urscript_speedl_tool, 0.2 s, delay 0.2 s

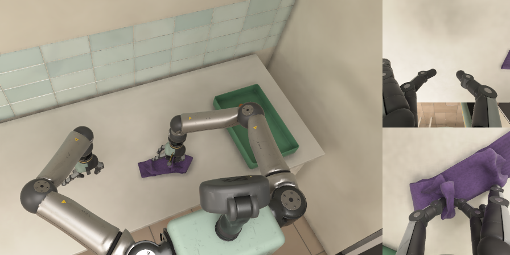R 93 1528 795, 0 100 0, -98 0 22, 1, tips 0 -7 144, 23 89 140, 0 12 145, -23 77 145. L -261 1441 666, -1 100 1, 94 1 34, 40, tips 0 30 145, 23 -102 129, 0 -28 146, -23 -103 129. Base. Camera 2364, 10 84 54, 99 -11 0

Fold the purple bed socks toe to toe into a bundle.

speedl(in_tool([0.000, 0.009, -0.009, 0.00, 0.00, 0.00]), a=5) # right
rq_move(183) # right
set_thumb([0.000, -0.138, 0.031]) # right
set_index([0.000, 0.042, -0.033]) # right
set_middle([0.000, 0.156, 0.052]) # right
set_ring([0.000, 0.048, -0.032]) # right
speedl(in_tool([0.000, 0.000, 0.000, 0.00, 0.00, 0.00]), a=5) # left
rq_move(175) # left
set_thumb([0.000, 0.000, 0.000]) # left
set_index([0.000, 0.000, 0.000]) # left
set_middle([0.000, 0.000, 0.000]) # left
set_ring([0.000, 0.000, 0.000]) # left
set_base([0.000, 0.000, 0.00])
